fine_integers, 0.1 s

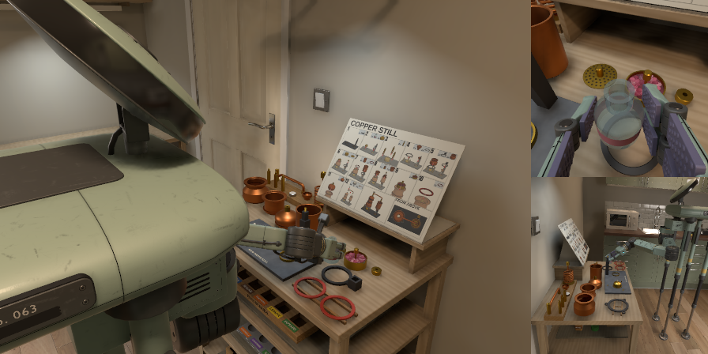R 734 160 97, 80 30 -52, 36 -93 1, 45. Base. Camera -5 -490 715, 56 74 -38, 79 -61 0
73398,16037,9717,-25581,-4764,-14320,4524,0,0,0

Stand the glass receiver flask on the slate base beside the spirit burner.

70893,20918,9912,-24479,-6878,-13535,3681,10,-3,-1
